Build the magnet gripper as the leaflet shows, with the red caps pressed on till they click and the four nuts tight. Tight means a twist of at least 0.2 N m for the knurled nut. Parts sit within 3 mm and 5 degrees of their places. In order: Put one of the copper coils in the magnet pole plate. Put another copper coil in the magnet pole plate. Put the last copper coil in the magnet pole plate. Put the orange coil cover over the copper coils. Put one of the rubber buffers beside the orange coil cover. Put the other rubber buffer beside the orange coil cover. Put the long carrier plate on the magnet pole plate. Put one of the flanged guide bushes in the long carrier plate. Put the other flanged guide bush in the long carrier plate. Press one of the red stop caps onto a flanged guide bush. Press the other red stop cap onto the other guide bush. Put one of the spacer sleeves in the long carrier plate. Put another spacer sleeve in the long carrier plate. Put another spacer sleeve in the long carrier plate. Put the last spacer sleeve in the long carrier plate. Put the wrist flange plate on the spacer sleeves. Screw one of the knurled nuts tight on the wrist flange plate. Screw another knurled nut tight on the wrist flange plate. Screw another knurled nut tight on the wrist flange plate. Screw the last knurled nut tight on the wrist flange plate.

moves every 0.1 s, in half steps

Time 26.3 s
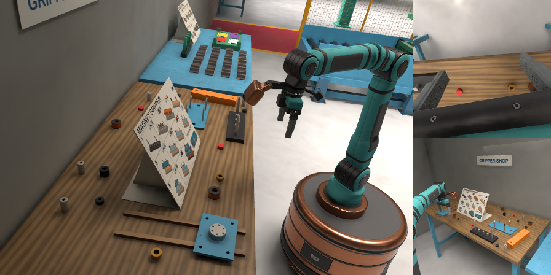C531 R581641506500600500505500400110

R502498502
R502498502 E509500
E533502
E567504
E601505
E627507
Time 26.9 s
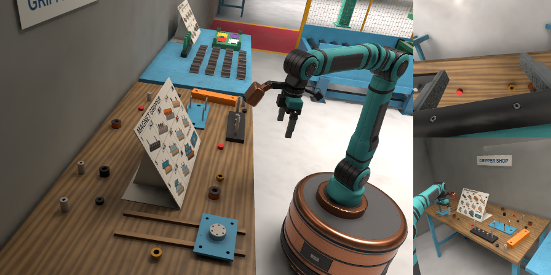C531 R581641506500600500505500400110

E639507
E636507
E617506
E584504
hold
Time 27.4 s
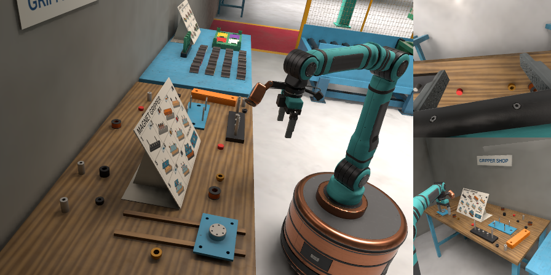C531 R581641506500600500505500400110

hold
hold
hold
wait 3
E495501
E478502
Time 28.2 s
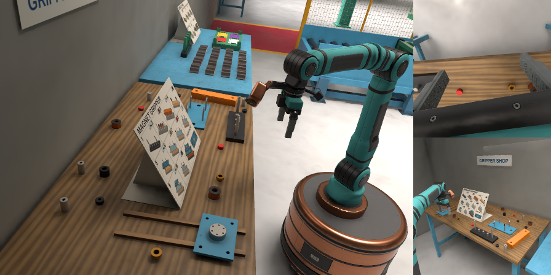C531 R581641506500600500505500400110

E451505
E418508
E387511
E361514
E343515
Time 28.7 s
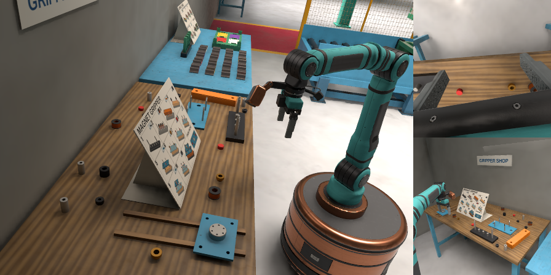C531 R581641506500600500505500400110

E333516
E333516
E342515
E359514
E384511
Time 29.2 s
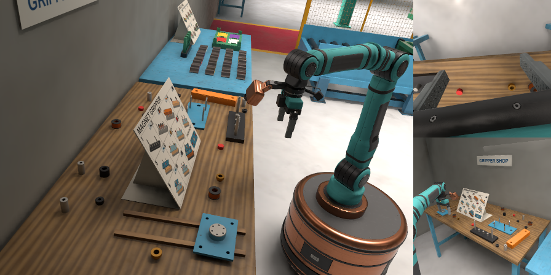C531 R581641506500600500505500400110

E416508
E451505
hold
hold
hold
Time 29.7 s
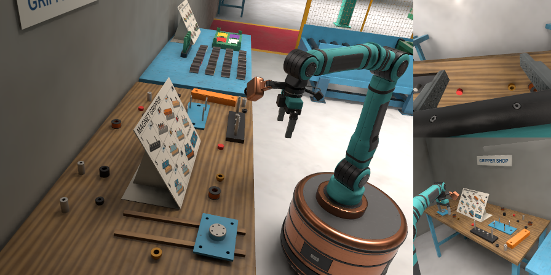C531 R581641506500600500505500400110

hold
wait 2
E503499
E520494
E550486
E586477
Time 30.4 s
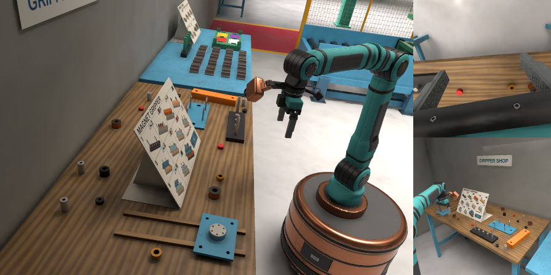C531 R581641506500600500505500400110

E614470
E626467
E620469
E595475
E559484
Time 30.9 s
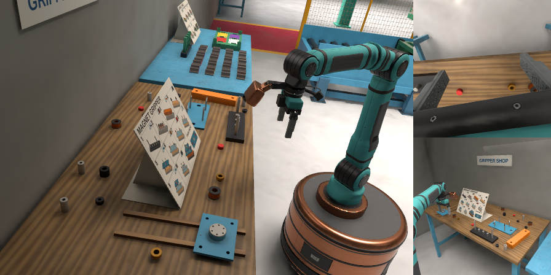C531 R581641506500600500505500400110

hold
hold
hold
hold
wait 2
R483506487500492500460
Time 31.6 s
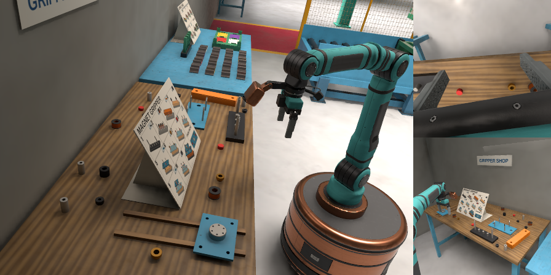C531 R581641506500600500505500400110

R459518470500484500460
R429534448500472500460
R409544434500464500473
R398550425500460500500
R394552422498458500500
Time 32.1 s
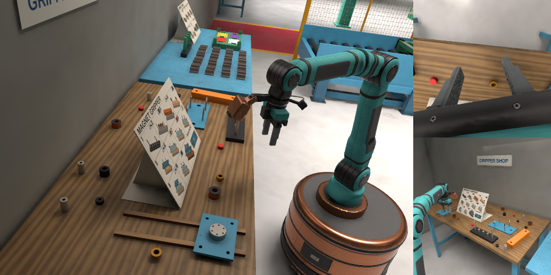C531 R565649494501600501526501404060

R394554421498458501500
R392556421498456501500
R393558421499456502500
R394558420500456500500
R394560422500456500500
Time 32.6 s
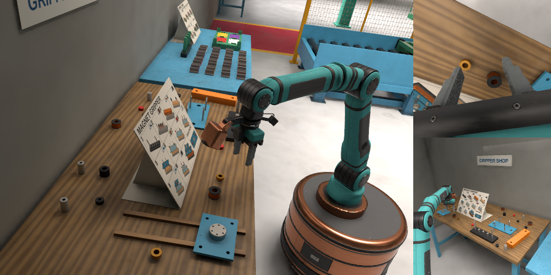C531 R543661477500600501555500416060

R397558423499456502500
R406554429499460502500
R421548439499464502500
R446544459499476501500
R469538477499486501500
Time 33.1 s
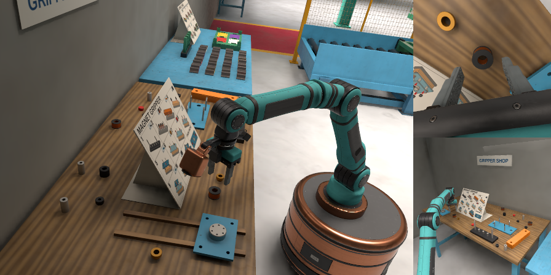C531 R526672464500600501574500433060

R488526492
hold
hold
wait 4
R503494503
R504492504
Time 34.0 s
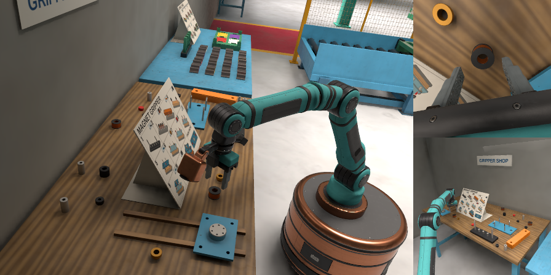C531 R525675464500600500575500434060

hold
hold
hold
hold
R501518499
R501540499
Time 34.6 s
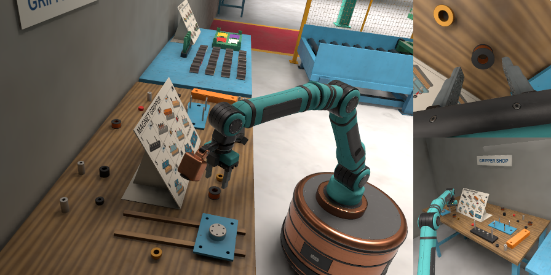C531 R525675464500600500575500434060

R501558499
R500562500
R501550501
R501538501
R501520501
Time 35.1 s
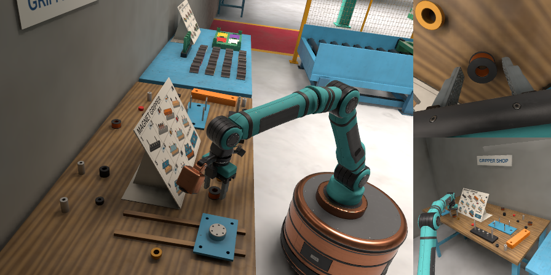C531 R525686464500600500575500434060

hold
hold
hold
R503496503500500500460
R503496503500500500460
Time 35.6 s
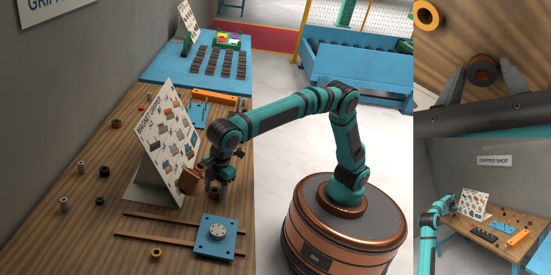C531 R525688464500600500575500434043

R501496501500500500460
R501496501500500500490
R501494501500500500490
R502482506500500500490
R505466514
R510452539
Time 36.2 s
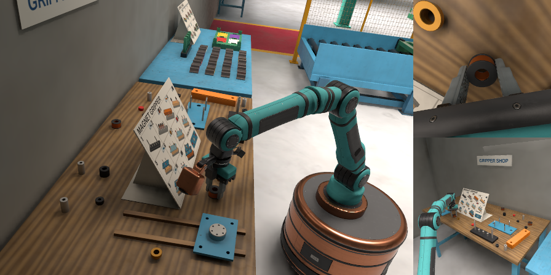C531 R525686464500600500575500434040

R514446567
R521440599
R525434619
R529434632
R530436636
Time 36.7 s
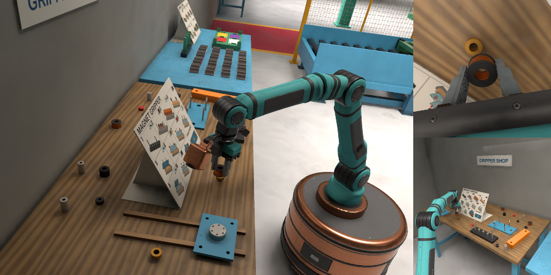C531 R528675483500600500575500434040

R528442638
R530446639
R531450641
R532452642
R531452644
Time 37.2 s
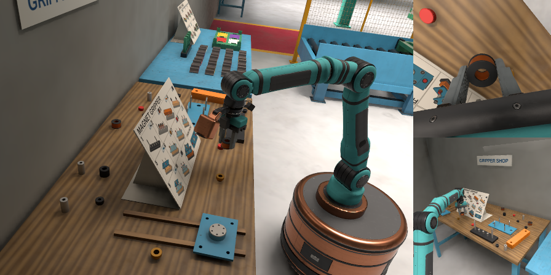C531 R534665511500600500575500434040

R531450641
R531448641
R531448641
R531454644
R532464645
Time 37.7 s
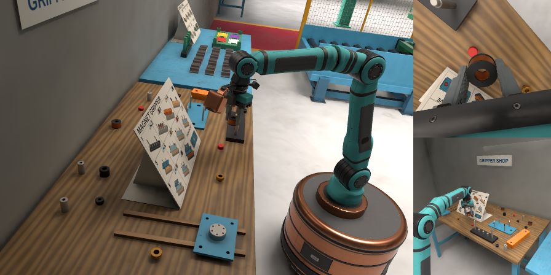C531 R540655539500600500575500434040

R532476648
R532488648
R532496648
R532504645
R530508634
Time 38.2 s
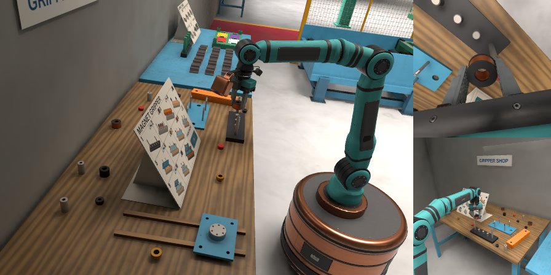C531 R546653569500600500575500434040

R525512616
R519520582
R511526549
hold
R502510506
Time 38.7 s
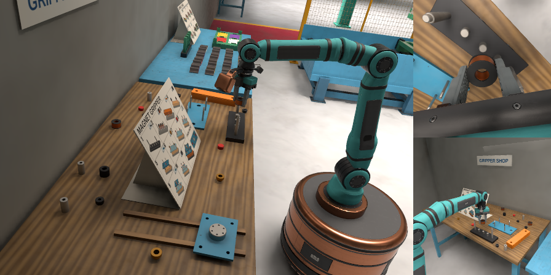C531 R550658586500600500575500434040

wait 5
R501498499
hold
hold
R503520497
R504544496
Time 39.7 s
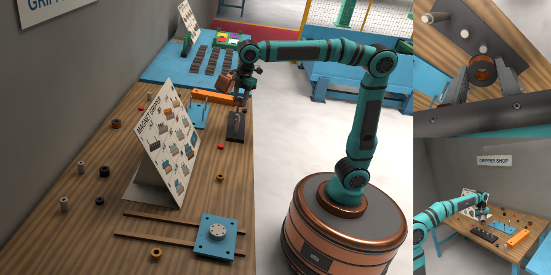C531 R550659585500600500575500434040

R504570496
R504578496
R504574499
R504564499
R503550500
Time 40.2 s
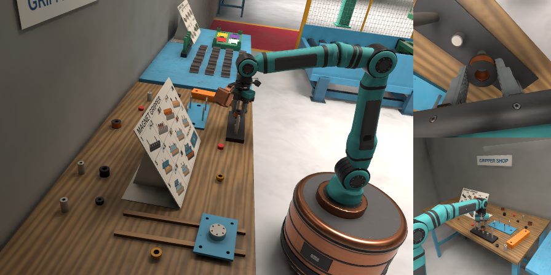C531 R550674585500600500575500434040

R503540500
R501540501
R501542499
R501530499
hold
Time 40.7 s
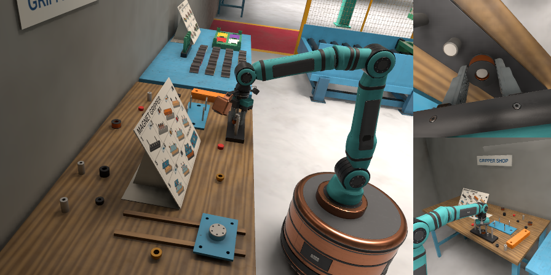C531 R550683585500600500575500434040

hold
hold
R503496500
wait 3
R501498499500500500520
hold
hold
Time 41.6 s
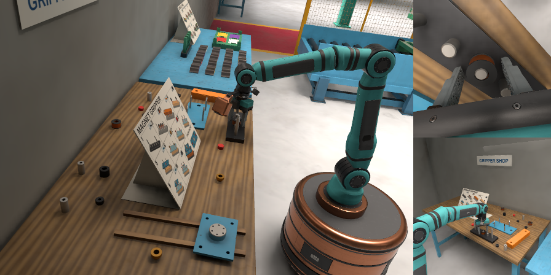C531 R551683585500600500575500434059

hold
R501490501
R501470501
R500452506
R495444512
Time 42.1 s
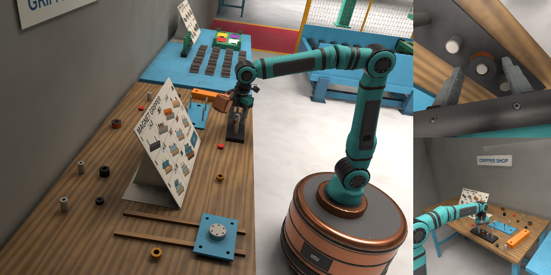C531 R550678585500600500575500434059

R485442532
R471436558
R456434587
R447440609
R443456623
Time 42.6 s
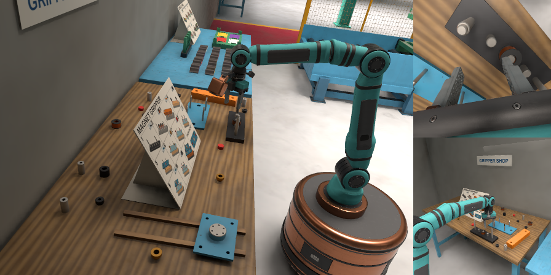C531 R543666600500600500575500434059

R442480631
R445496637
R449508639
R454512642
R461514644
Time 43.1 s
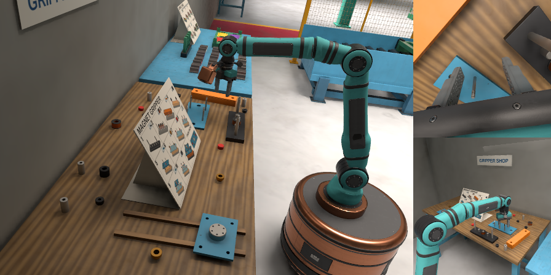C531 R532666628500600500575500434059

R467514638
R474512622
R480510592
R488506556
hold
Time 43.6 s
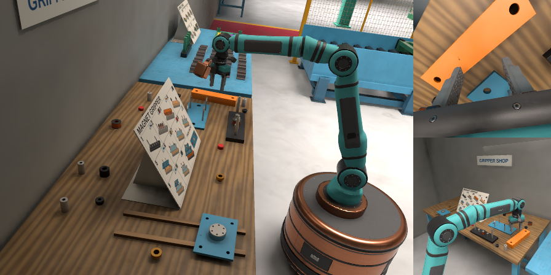C531 R527669648500600500575500434059

hold
hold
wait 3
R502496496
hold
hold
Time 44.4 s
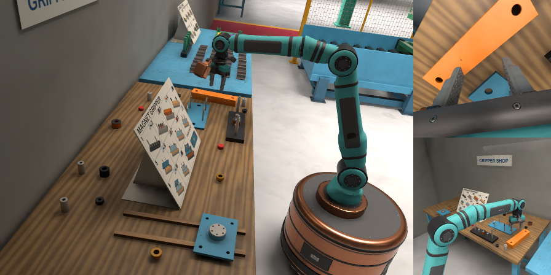C531 R526669649500600500575500434059

hold
hold
B504499500
B514498500
B526497500
B537495500
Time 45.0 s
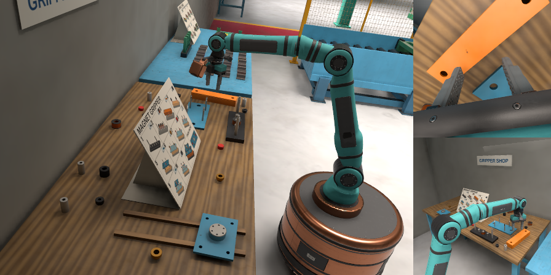C531 R519669649500600500575500434059

B546493501
B554492501
B560492501
B564492501
B565491501
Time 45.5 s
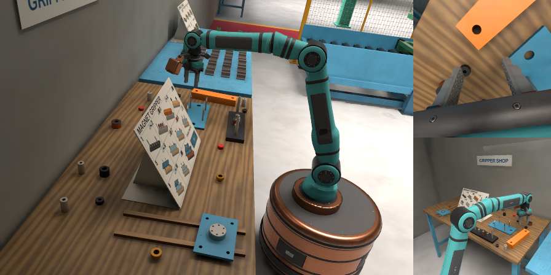C531 R490669651500600500575500434059

B563491500
B559492500
B553493501
B545494501
B535495500
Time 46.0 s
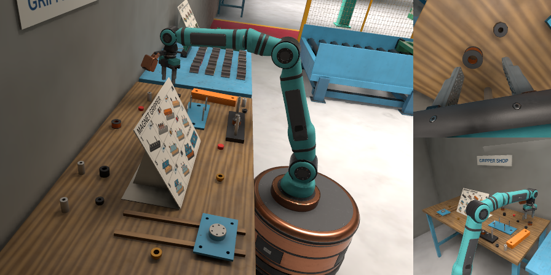C531 R462669653500600500575500434059

B523497500
B511498500
hold
hold
hold
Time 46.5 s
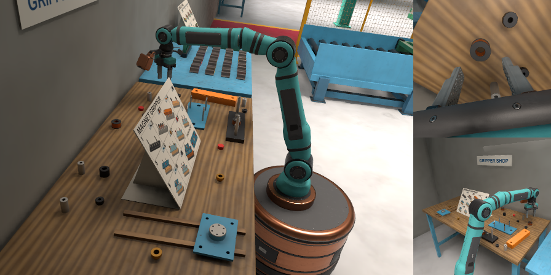C531 R459669654500600500575500434059

hold
R501508504
R502518509
R502530509
R504534505
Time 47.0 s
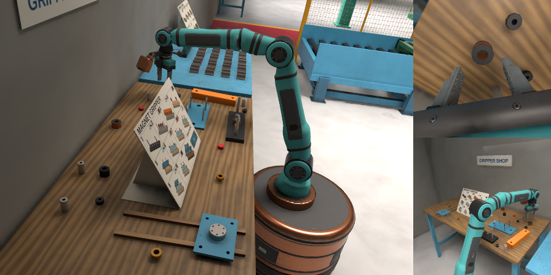C531 R458672655500600500575500434059

R503526500
hold
hold
hold
hold
R503518497
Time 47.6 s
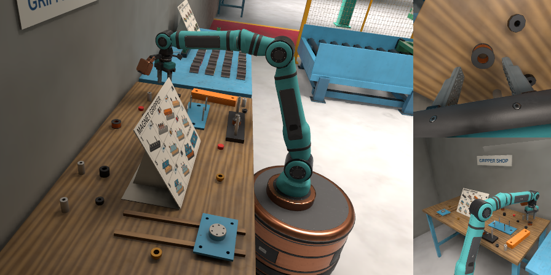C531 R458675655500600500575500434059

R505540496
R505556496
R503558497
R503546500
R503536500
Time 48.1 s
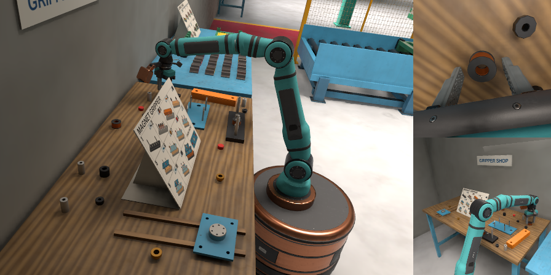C531 R459686655500600500575500434059

hold
R503508497
hold
hold
hold
R502496499500500500460
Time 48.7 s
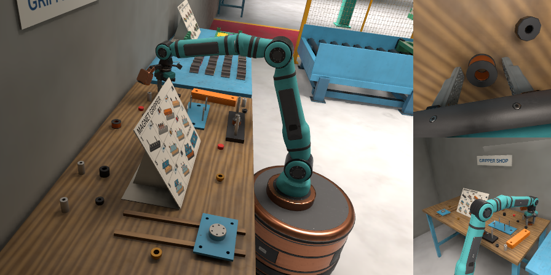C531 R459688655500600500575500434059

R502496499500500500460
R502498499500500500460
R502498499500500500490
R503490497500500500490
R506476495500500500490
R519462486
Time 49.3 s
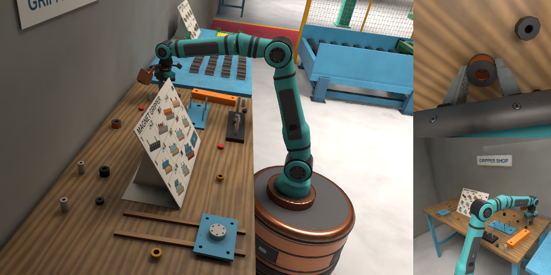C531 R459687655500600500575500434040

R543452470
R568446453
R590440439500498500500
R605436432
R613436428500496500500
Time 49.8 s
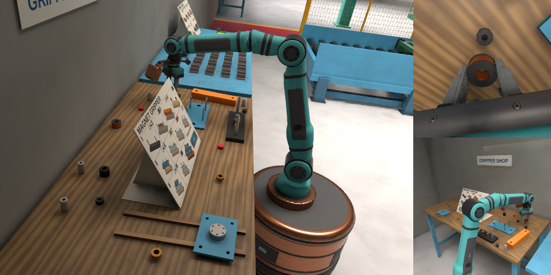C531 R472677646500600500576500435040

R614440428
R616446427500496500500
R618450426500496500500
R620454425499494498500
R622458422499494498500
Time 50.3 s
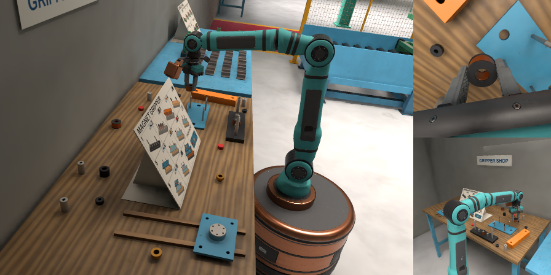C531 R496666631500600501578501437040

R622462422499494498500
R621466421
R623470424500496500500
R625472423499496498500
R627474426
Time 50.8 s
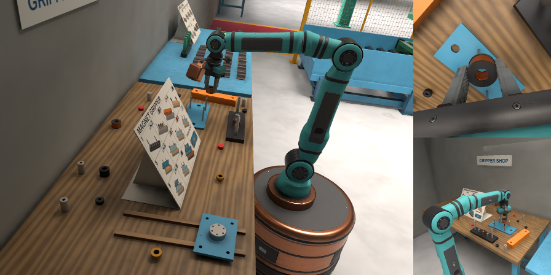C531 R520660616500600501580501440040

R626476425499496498500
R628478427
R620480431
R608482438
R582492453
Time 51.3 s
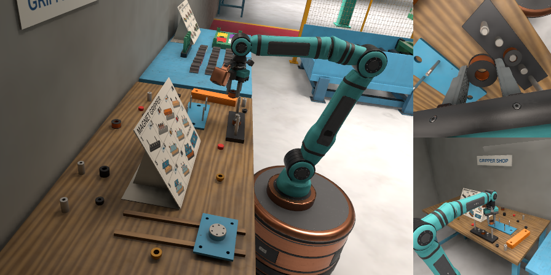C531 R545656601500600501581500441040

R553510471
R528518484
hold
R505504496500498500500
hold
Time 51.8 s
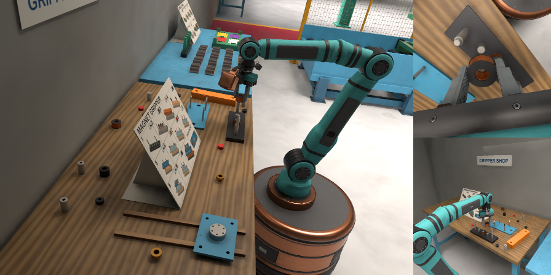C531 R552658597501600500581500441040

hold
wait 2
R501498502
R502498503
hold
hold
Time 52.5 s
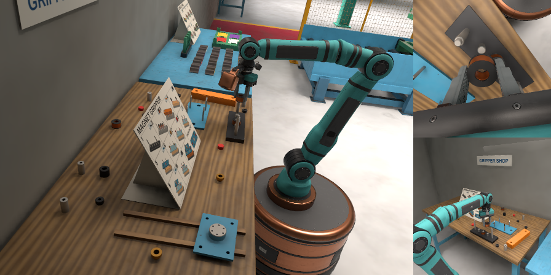C531 R552658597501600500581500442040

hold
R501520502
R501542502
R501568502
R501576502
R501572502
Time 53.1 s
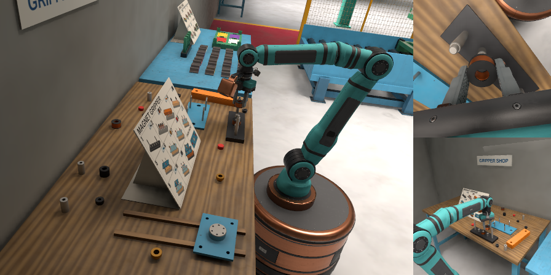C531 R552668598501600501581500442040

R503562500
R502548499
R502542499
R503538500
R503540500
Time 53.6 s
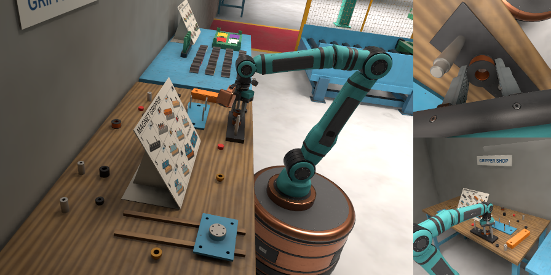C531 R552679598501600501581500442040

R503530500
hold
hold
hold
R503498500498500501520
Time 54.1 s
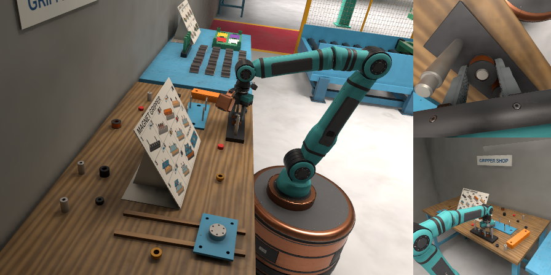C531 R552683598501600501581500442039

hold
hold
hold
R500496500
R500478500
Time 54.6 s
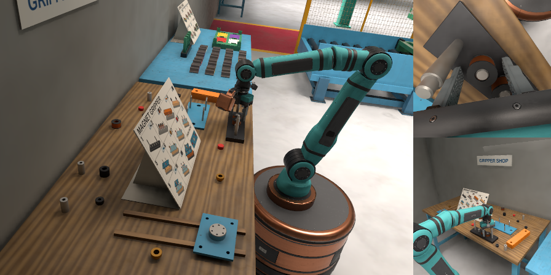C531 R552683598500600500581500442060

R500456500
R489444498
R472444495500496500500
R439444494502492499500
R409440493502490499500
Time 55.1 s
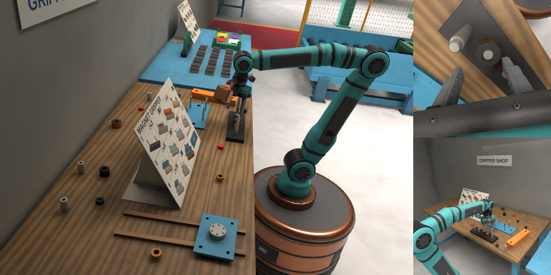C531 R546672597500600500583500444060

R386438496500490500500
R370444500500490500500
R362456508500492500500
R359468513500494500500
R356482517
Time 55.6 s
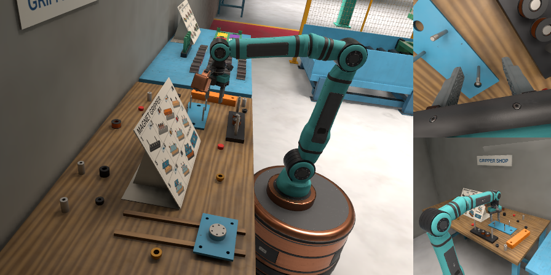C531 R519663598501600500586499449060

R354492517501496502500
R355502514501494502500
R353506507501492502500
R355510496501490502500
R357510482501486502500
